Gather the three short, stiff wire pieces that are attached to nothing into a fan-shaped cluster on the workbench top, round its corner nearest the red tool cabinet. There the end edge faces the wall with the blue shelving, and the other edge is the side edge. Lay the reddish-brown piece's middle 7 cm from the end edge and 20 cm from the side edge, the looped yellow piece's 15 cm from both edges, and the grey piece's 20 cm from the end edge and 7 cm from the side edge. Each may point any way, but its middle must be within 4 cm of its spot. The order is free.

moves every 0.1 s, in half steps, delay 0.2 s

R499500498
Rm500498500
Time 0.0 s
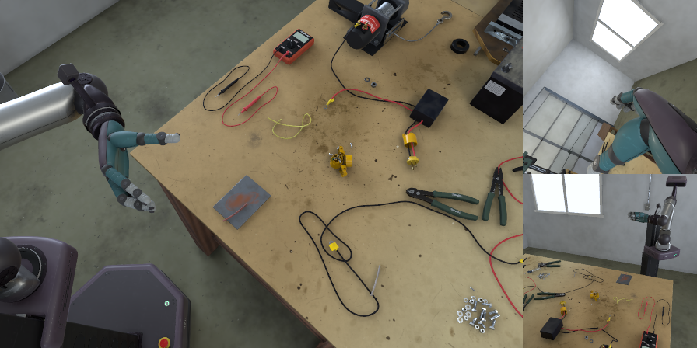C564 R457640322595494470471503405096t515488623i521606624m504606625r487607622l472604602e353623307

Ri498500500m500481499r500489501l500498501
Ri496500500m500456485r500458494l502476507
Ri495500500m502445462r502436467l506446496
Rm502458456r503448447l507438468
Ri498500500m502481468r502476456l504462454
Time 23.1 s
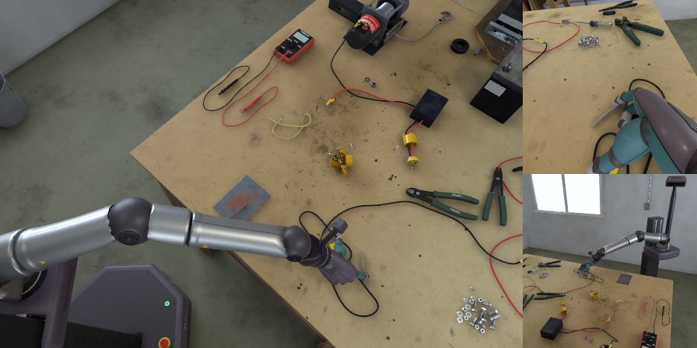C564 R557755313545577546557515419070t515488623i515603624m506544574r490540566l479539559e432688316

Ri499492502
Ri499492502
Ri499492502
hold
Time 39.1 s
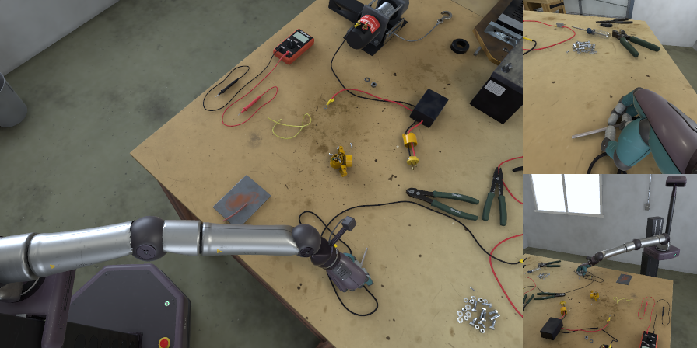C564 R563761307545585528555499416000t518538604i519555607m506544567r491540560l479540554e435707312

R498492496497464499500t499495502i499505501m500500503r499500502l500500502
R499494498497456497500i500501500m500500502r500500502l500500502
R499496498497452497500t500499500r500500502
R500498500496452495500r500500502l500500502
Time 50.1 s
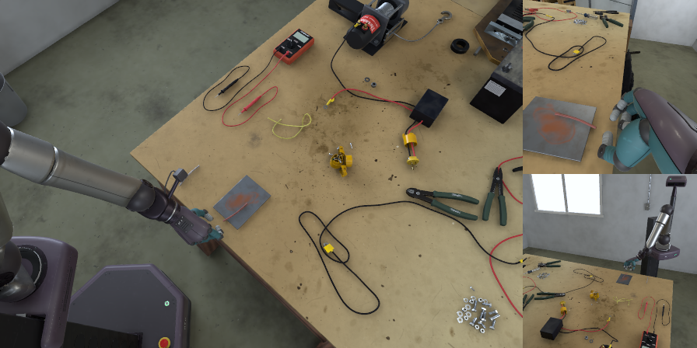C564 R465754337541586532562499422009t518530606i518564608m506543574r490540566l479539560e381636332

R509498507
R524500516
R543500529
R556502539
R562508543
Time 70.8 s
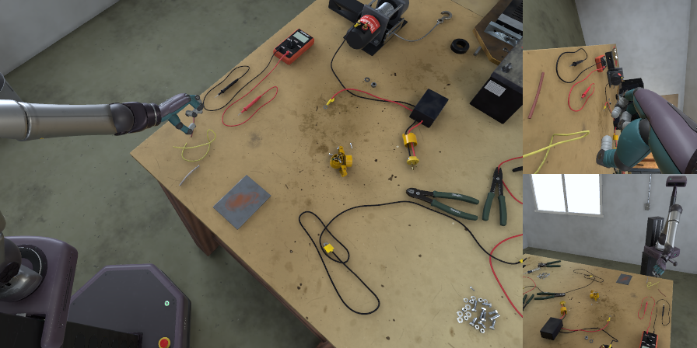C564 R451726406568573489540476588019t517523607i517571607m506544574r490541566l479539559e364633338

R479444502
R487466501
hold
hold
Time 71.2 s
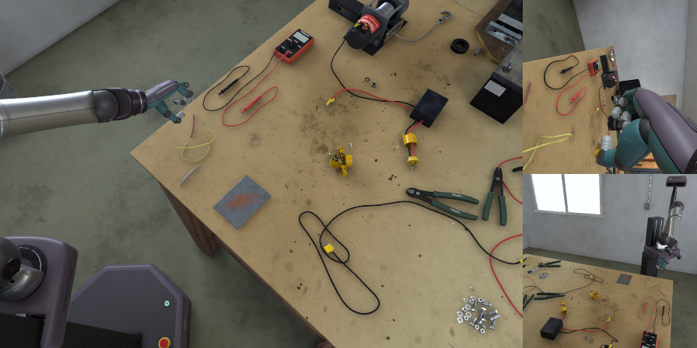C564 R447717407567573489540476588019t517523607i517571607m506544574r490541566l479539559e357630333

hold
hold
hold
hold
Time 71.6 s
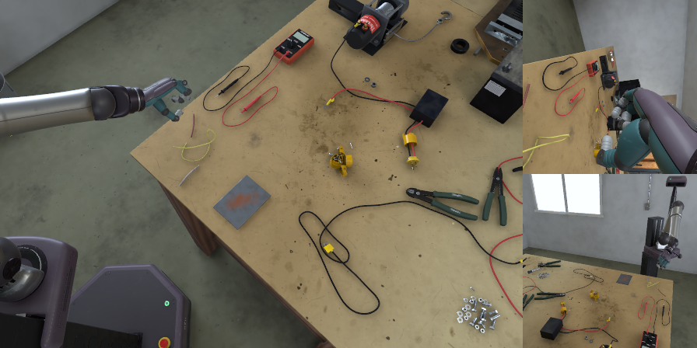C564 R447716407567573489540476588019t517523607i517571607m506544574r490541566l479539559e357630333

hold
R501500497
hold
hold
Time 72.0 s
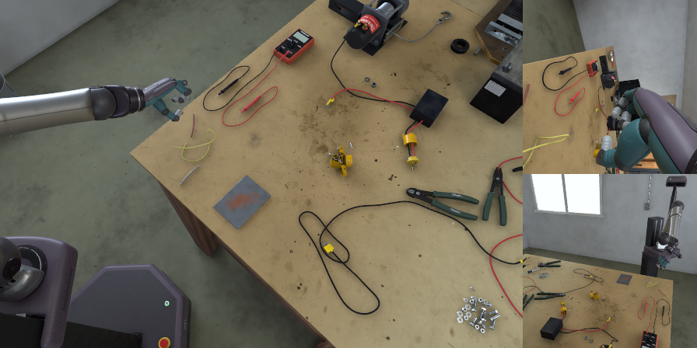C564 R447716407567573489540476588019t517523607i517571607m506544574r490541566l479539559e357630333

hold
hold
hold
hold
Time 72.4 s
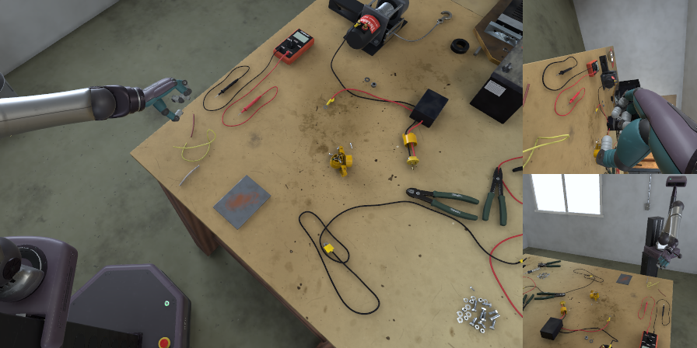C564 R447716407567573489540476588019t517523607i517571607m506544574r490541566l479539559e357630333

done
